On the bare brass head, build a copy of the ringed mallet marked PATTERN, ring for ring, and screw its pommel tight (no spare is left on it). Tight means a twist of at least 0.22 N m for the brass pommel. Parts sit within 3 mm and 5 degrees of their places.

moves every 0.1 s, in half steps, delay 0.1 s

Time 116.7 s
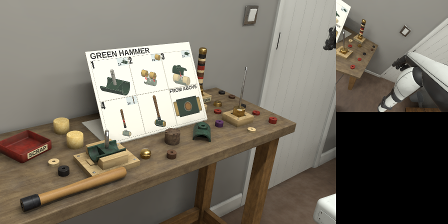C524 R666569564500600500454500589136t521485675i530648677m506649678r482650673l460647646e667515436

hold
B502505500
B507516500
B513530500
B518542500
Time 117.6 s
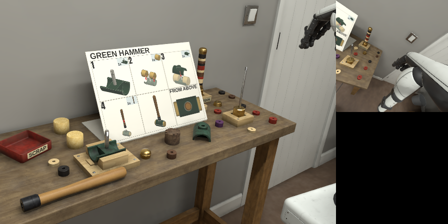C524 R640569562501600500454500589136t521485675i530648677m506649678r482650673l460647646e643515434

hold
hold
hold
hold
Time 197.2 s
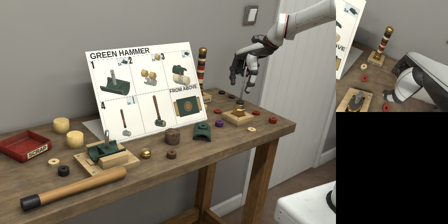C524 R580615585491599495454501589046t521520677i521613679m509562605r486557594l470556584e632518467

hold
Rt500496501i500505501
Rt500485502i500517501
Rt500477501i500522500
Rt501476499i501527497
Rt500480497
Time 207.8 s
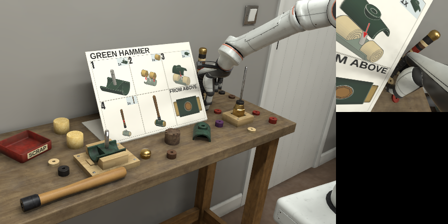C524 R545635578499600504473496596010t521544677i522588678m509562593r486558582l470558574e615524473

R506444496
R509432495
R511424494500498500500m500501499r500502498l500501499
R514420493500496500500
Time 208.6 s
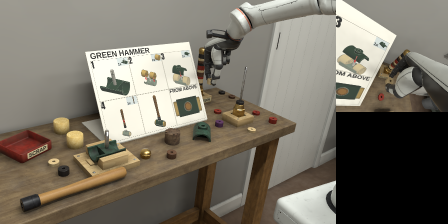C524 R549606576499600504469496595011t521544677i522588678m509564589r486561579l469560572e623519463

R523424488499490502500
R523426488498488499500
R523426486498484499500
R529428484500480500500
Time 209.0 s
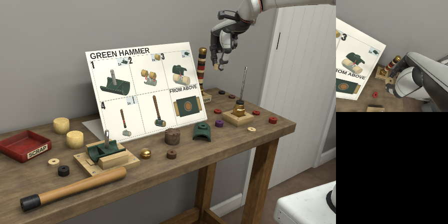C524 R554590573498600504461496592011t521544677i522588678m509564589r486561579l469560572e628517457

R534434482500478500500t502511497
R540448473498476499500
R549466467498472499500
R558484457498470499500
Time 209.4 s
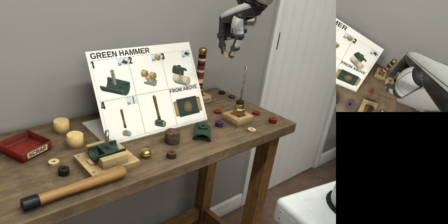C524 R561578569498600504446496584011t522544676i522588678m509564589r486561579l469560572e633515451

R559494454497472501500
R554500456497478501500
R544502462498482499500
R531504474498488499500
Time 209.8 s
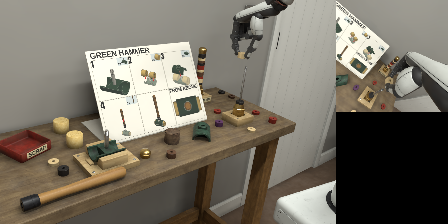C524 R573576559497600504431495572011t522544676i522588678m509564589r486561579l469560572e639514442

R520504485498492499500
R510502491
hold
hold
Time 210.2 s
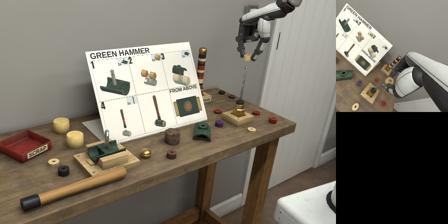C524 R576577556497600504427495568011t522544676i522588678m509564589r486561579l469560572e640514438

R502500501498500499500
hold
hold
R502506496503500499500
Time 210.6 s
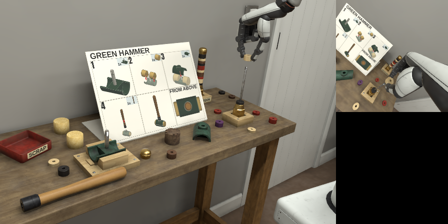C524 R576577557497600503427496568011t522544676i522588678m509564589r486561579l469560572e640514439

R500514496504500500500
R500518496
R499518497
R501514498
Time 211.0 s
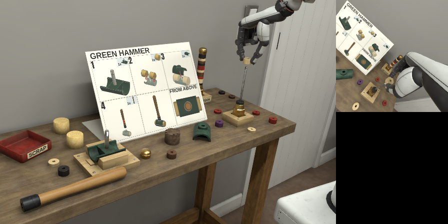C524 R576580556498600504427495568011t522544676i522588678m509564589r486561579l469560572e640514437

R501510498
hold
hold
hold
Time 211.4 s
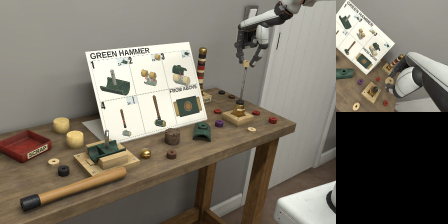C524 R576582556497600505427495568011t522544676i522588678m509564589r486561579l469560572e640514437

R502500501
hold
R502502501
hold
R501502498
R501504498
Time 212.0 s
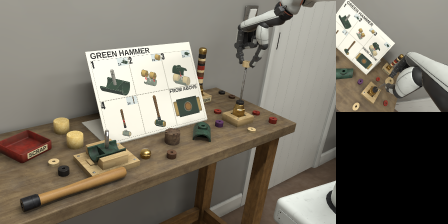C524 R576583556497600505427495568011t522544676i522588678m509564589r486561579l469560572e640514438

R500504500
R502504501
R503508499
R503510499
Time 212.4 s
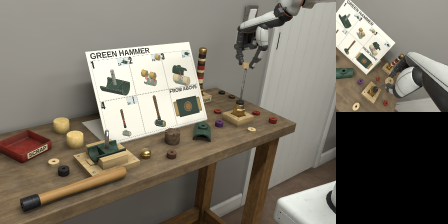C524 R576584556498600505427495568011t522544676i522588678m509564589r486561579l469560572e640514438

R500510500
R500510500
R501510498
R503512499
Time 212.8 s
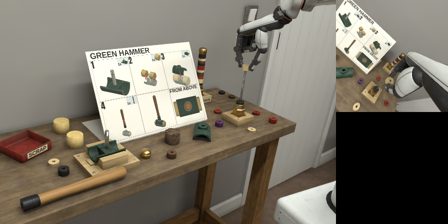C524 R576586556497600505427495568011t522544676i522588678m509564589r486561579l469560572e640514438

R502516501
R500510500
R501504498
hold
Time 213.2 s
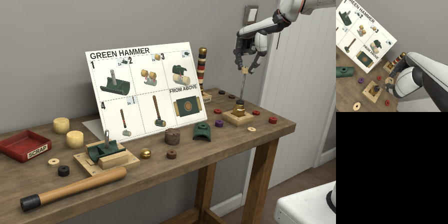C524 R576588556497600504427495568011t522544676i522588678m509564589r486561579l469560572e640514438

hold
hold
R502508501498500504500
R504518502495500507500
R506524502491500507500
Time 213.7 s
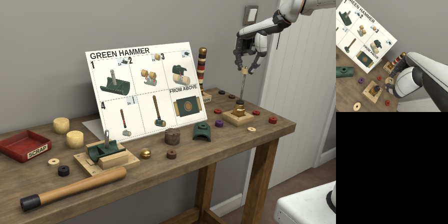C524 R576589556496600504427495568011t522544676i522588678m509564589r486561579l469560572e640514438

R505524504489500510500
R505524504488500512500
R504524502489500510500
R504522502489500510500
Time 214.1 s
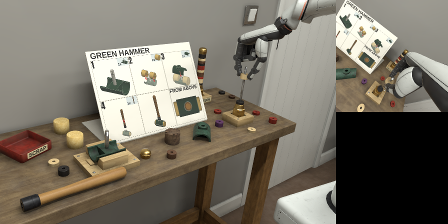C524 R576595556489599496427495569011t522544676i522588678m509564589r486561579l469560572e639514442

R504524502488500512500
R504524502488500512500
R504524502487500510500
R503524503487500510500
